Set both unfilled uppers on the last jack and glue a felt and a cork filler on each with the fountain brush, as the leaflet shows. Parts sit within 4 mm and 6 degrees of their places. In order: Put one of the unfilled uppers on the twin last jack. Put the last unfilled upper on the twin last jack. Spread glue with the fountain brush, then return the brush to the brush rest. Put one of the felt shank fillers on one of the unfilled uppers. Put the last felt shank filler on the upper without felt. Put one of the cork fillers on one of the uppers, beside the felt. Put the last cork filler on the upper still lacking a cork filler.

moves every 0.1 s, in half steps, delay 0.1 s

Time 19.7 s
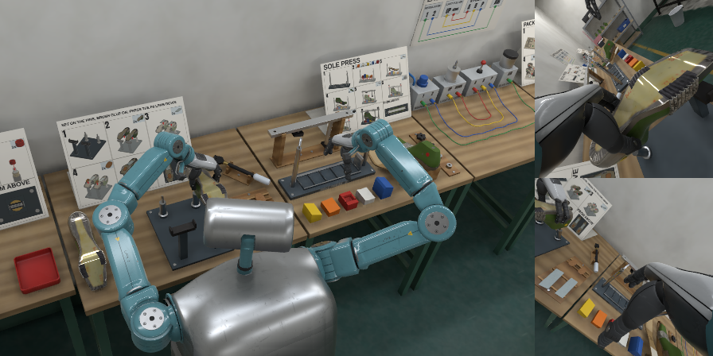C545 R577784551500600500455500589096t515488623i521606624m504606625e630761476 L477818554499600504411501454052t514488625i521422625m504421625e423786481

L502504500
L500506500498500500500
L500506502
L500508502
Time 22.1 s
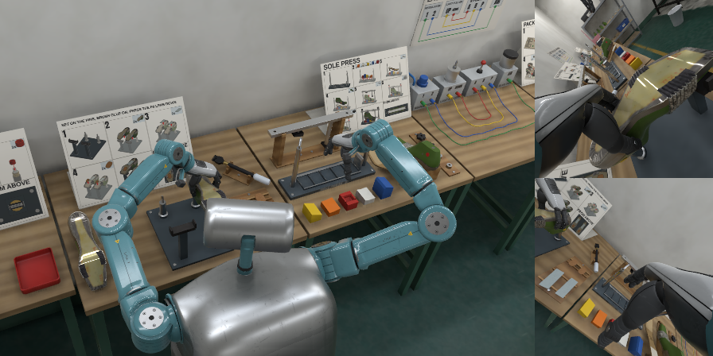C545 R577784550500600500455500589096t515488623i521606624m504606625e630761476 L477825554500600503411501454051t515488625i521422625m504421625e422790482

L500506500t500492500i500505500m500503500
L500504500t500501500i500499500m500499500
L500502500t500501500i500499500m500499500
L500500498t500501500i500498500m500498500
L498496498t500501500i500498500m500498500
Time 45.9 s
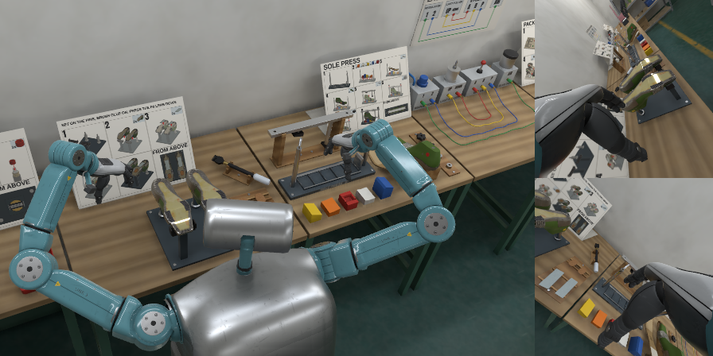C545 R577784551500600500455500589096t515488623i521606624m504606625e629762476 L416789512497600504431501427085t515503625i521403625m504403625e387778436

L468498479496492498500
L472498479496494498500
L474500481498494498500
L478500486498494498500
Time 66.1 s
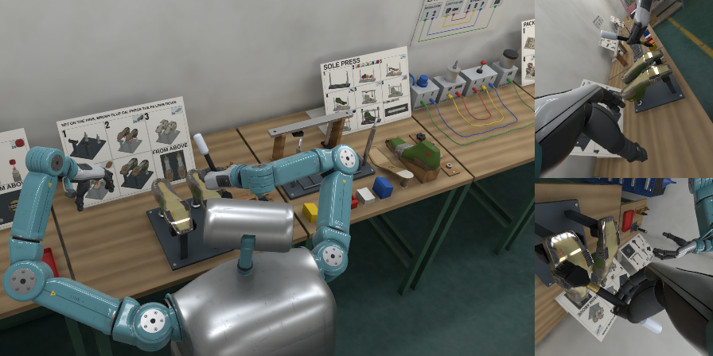C545 R485788537482545587406518471008t512534624i522556625m505559626e574774540 L406788505500600500438500422085t515503625i521403625m504403625e385782432

R504506500500494496500
R502506500500496496500
R502504500500496496500t505528489
R502504500500496498500
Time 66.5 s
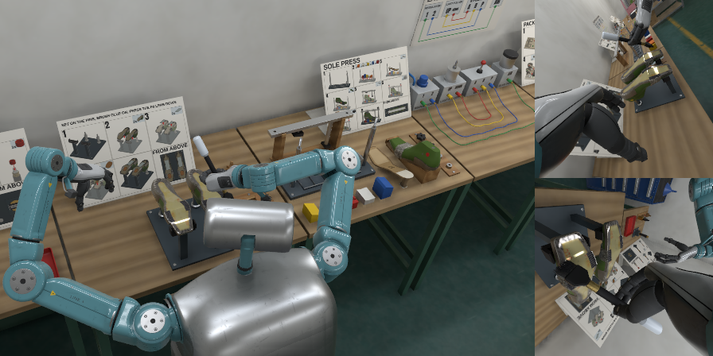C545 R485790537480546587408521467009t512534624i522556625m505559626e576775540 L406788505500600500438500422085t515503625i521403625m504403625e385782432

hold
R500500500500498500500
hold
R500500500
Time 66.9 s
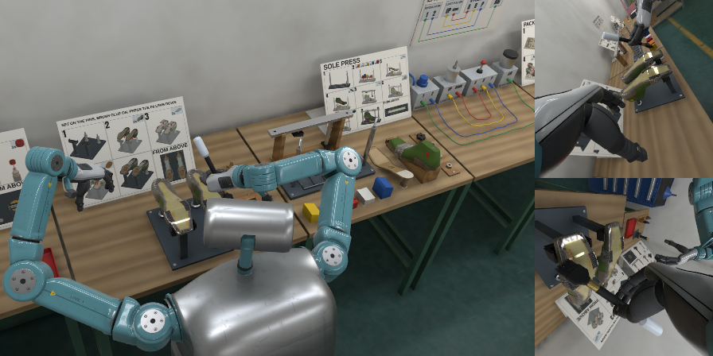C545 R485790537478546586409522465009t513534624i522556625m505559626e577776540 L406788505500600500438500422085t515503625i521403625m504403625e385782432

Rt505528488
hold
hold
hold
hold
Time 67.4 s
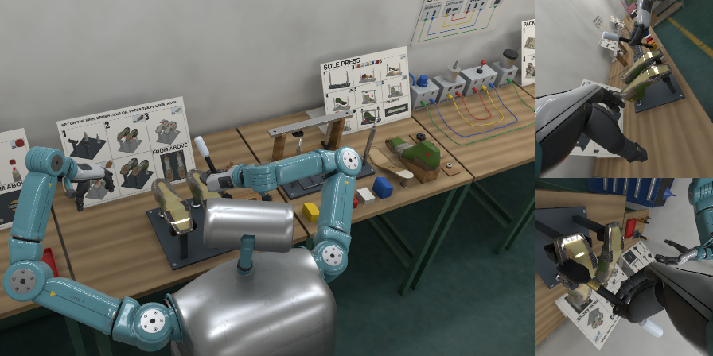C545 R485790537478546586409522465009t514534624i522556625m505558626e577776540 L406788505500600500438500422085t515503625i521403625m504403625e385782432

Rt506528488
hold
hold
hold
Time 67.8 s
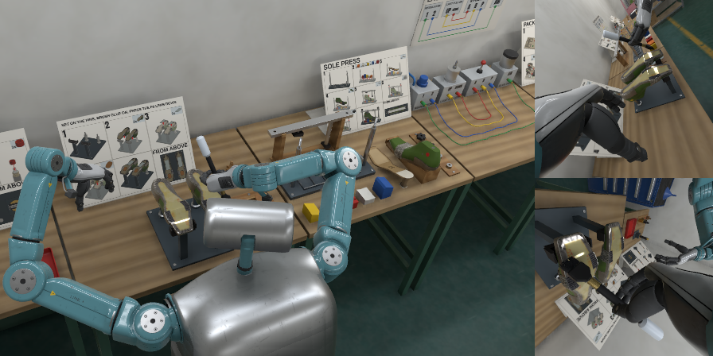C545 R485790537478546586409522465009t515534624i522557625m505558626e577776540 L406788505500600500438500422085t515503625i521403625m504403625e385782432

Ri498484493
hold
hold
hold
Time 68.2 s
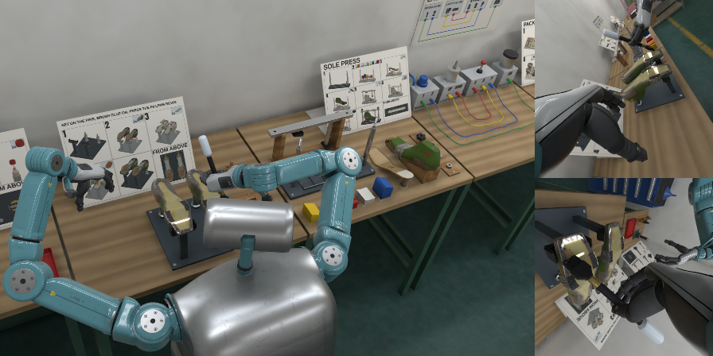C545 R485790537478546586409522465008t516534624i523557625m505558626e577776540 L406788505500600500438500422085t515503625i521403625m504403625e385782432

Rt503524490i497486494m499489495
Rt503522492i497487495m499490496
Rt503520492i498488495
Rt502519493i499488495m500492496
Rt501518494m500493497
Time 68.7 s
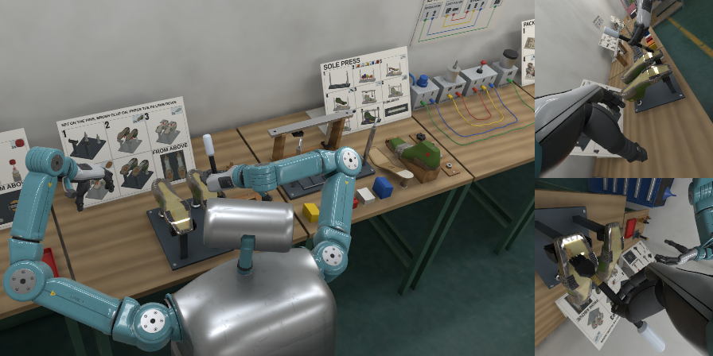C545 R485790537478546586409522465008t517534624i521558625m504557626e577776540 L406788505500600500438500422085t515503625i521403625m504403625e385782432

Rt501517494i499489496m500494497
hold
Rt500517494
Rt500516495i500489496
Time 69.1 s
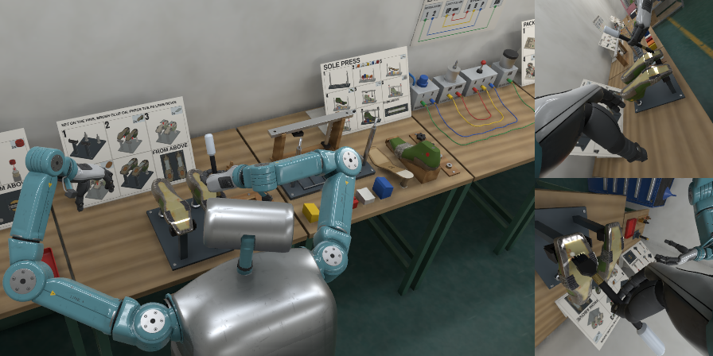C545 R485790537478546586409522465009t517534624i520558625m503556626e577776540 L406788505500600500438500422085t515503625i521403625m504403625e385782432

hold
Rm501495498
Ri500490496
Rt499516494
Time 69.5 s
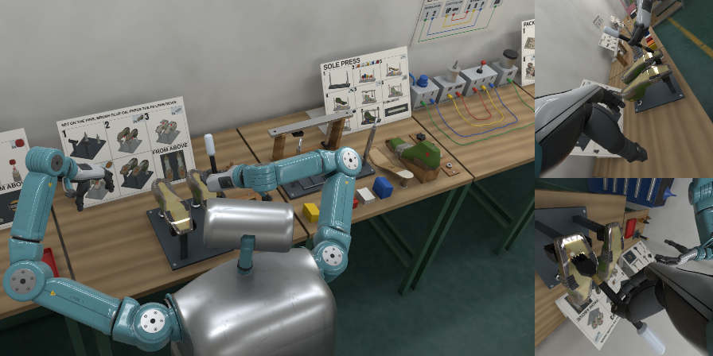C545 R485790537478546586409522465009t517533624i521558625m504556626e577776540 L406788505500600500438500422085t515503625i521403625m504403625e385782432

hold
hold
hold
hold
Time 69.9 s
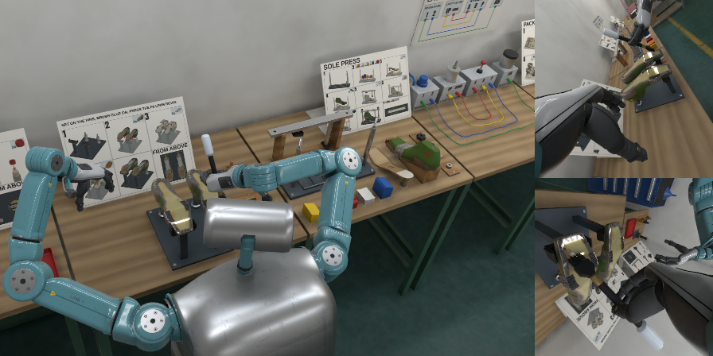C545 R485790537478546586409522465009t516533624i521558625m504557626e577776540 L406788505500600500438500422085t515503625i521403625m504403625e385782432

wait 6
R498500500502500502500
R496500500502502506500
R496500500502502508500
R496500500502500506500
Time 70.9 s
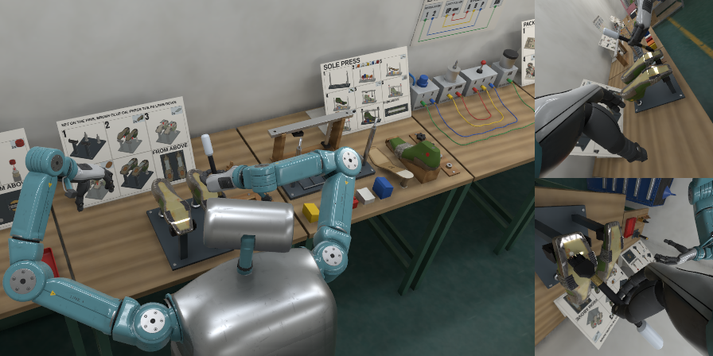C545 R485790537478545587408520466009t516533624i521558625m504557626e577776541 L406788505500600500438500422085t515503625i521403625m504403625e385782432

R496500500504500506500
R498500500504502506500
R498500500502502504500
R496500500500500504500
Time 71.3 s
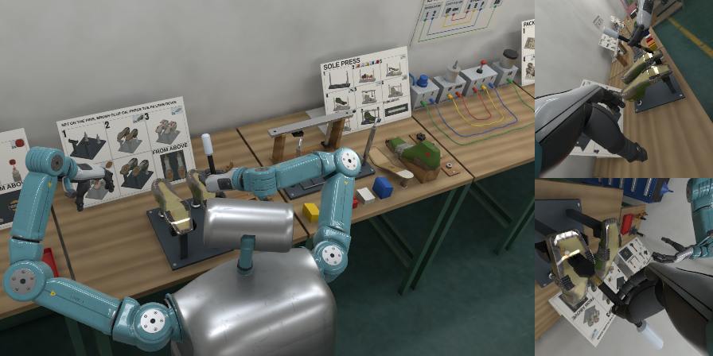C545 R484790537476541588407517467009t516533624i521558625m504557626e577777541 L406788505500600500438500422085t515503625i521403625m504403625e385782432

R498500500500500504500
R500500500
hold
R498500500502500500500
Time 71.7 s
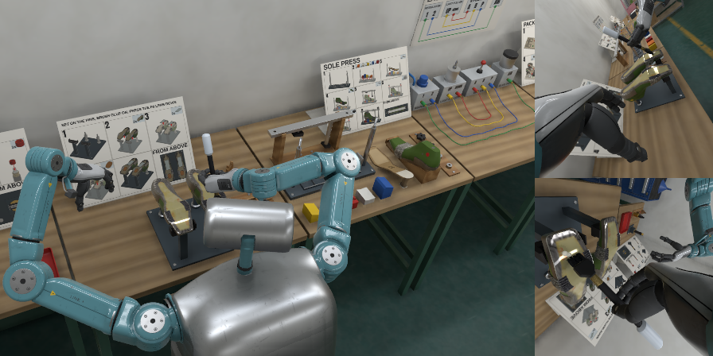C545 R484790537476541588407514467009t516533624i521558625m504557626e577778541 L406788505500600500438500422085t515503625i521403625m504403625e385782432

hold
R500500498t499516495m500493497
hold
hold
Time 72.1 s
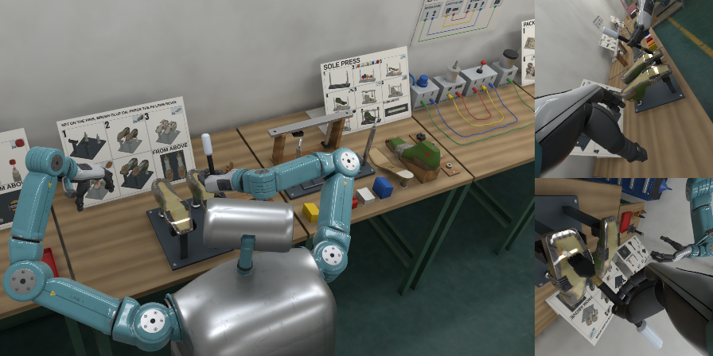C545 R483790537476540588407515467009t516533624i521558625m504557626e576778541 L406788505500600500438500422085t515503625i521403625m504403625e385782432

R498500504
R496498508
R496498510
R496498510
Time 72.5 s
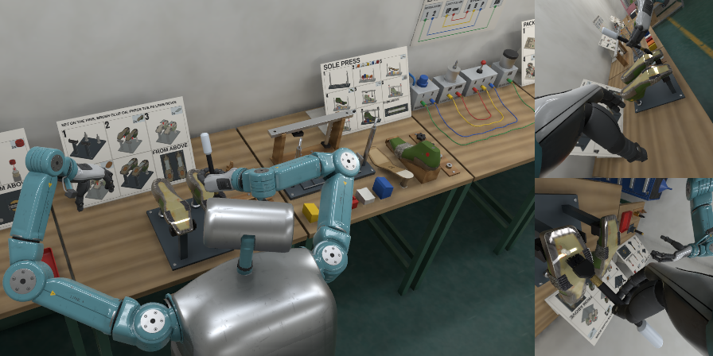C545 R483790538476540588407515467009t515533624i521558625m504557626e576778541 L406788505500600500438500422085t515503625i521403625m504403625e385782432

R494498510
R494496510
R494496510
R496498508
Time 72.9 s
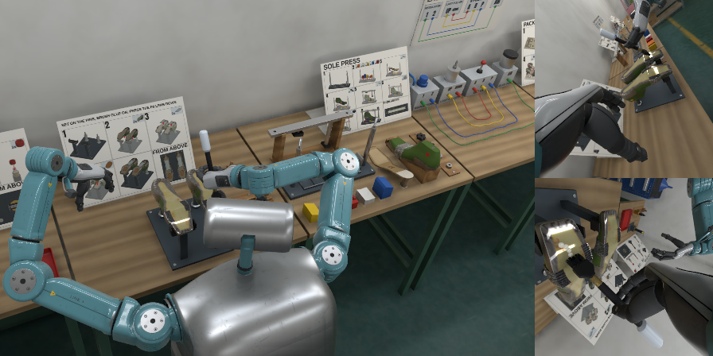C545 R482789540476540588407515468009t515533624i521558625m504557626e576778541 L406788505500600500438500422085t515503625i521403625m504403625e385782432

R496498508
R494498510
R494498510
R496498508
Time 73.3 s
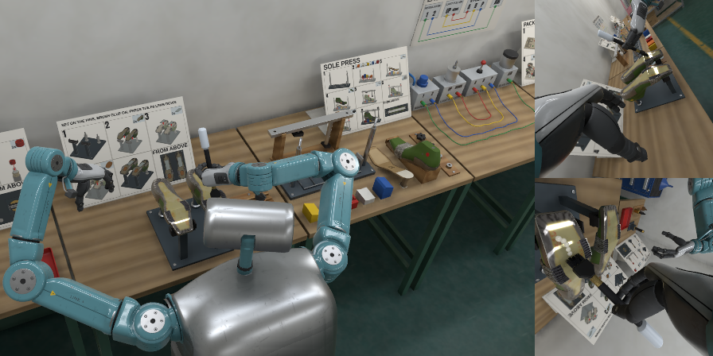C545 R481789542476540588407515468009t515533624i521558625m504557626e576779541 L406788505500600500438500422085t515503625i521403625m504403625e385782432

R496498508
R496498508
R496492506
R496484504e502488496
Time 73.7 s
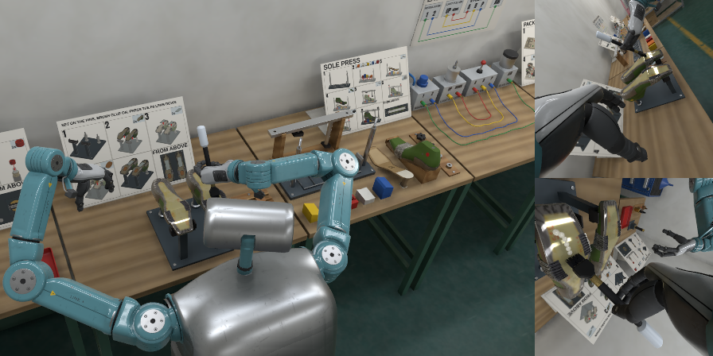C545 R480789544476540588407515467009t515533624i521558625m504557626e576779542 L406788505500600500438500422085t515503625i521403625m504403625e385782432

R498480500 Le500500498
R500482500e502488496
R490494520496500498500 Le498508504
R483494534494500498500e494500502
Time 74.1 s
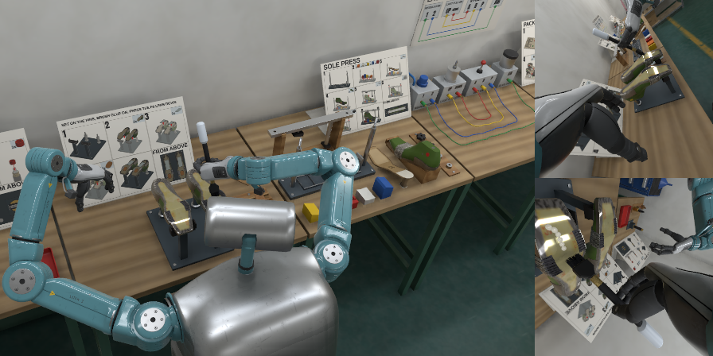C545 R479785545475540588407515467009t515533624i521558625m504557626e575777541 L406788506500600500438500422085t515503625i521403625m504403625e385781431

R479506538492500496500
R479500538494500498500
R481506536494500498500
R483510536494500496500
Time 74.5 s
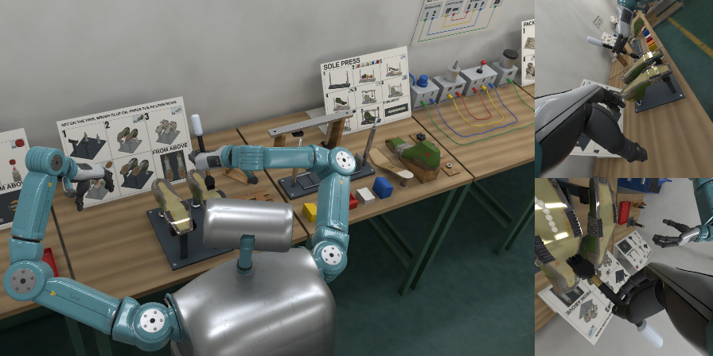C545 R475786553477546586407515467009t515533624i521558625m504557626e573778542 L406788505500600500438500422085t515503625i521403625m504403625e385783432

R488508524
hold
hold
hold
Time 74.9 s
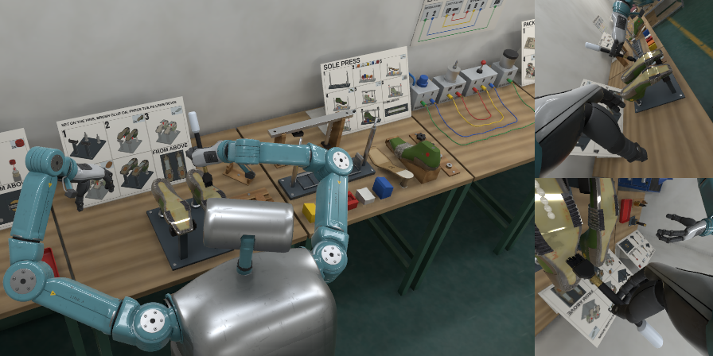C545 R473787557477548585407516466009t515533624i521558625m504557626e571779542 L406788505500600500438500422085t515503625i521403625m504403625e385783432

hold
hold
R500500500
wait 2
R500506500
R500510500
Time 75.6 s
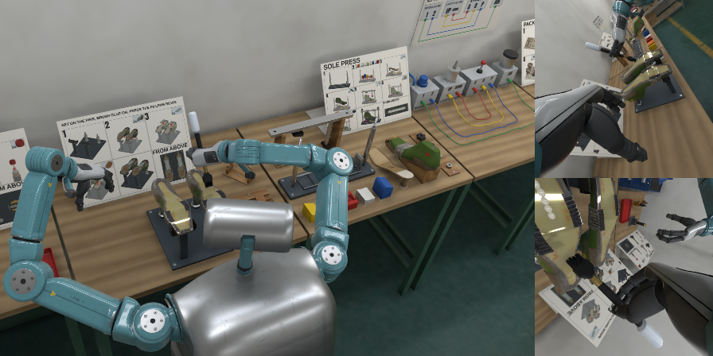C545 R473787557477548585407516466009t515533624i521558625m504557626e572779542 L406788505500600500438500422085t515503625i521403625m504403625e385783432

R500512500
R500510500
R498510498
R498510498
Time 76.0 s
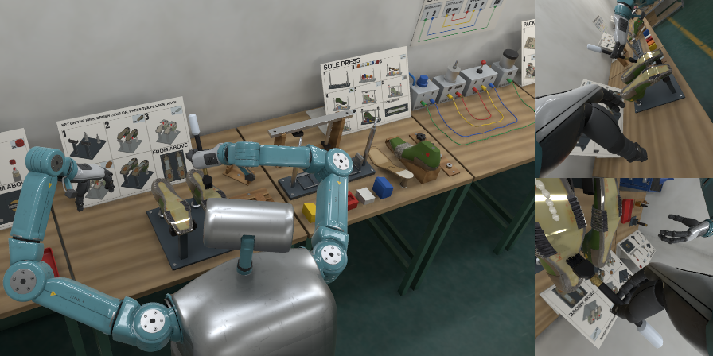C545 R473790557477548585407516466009t515533624i521558625m504557626e572781542 L406788505500600500438500422085t515503625i521403625m504403625e385783432

R496508504
R494506510
R492504512
R494502512
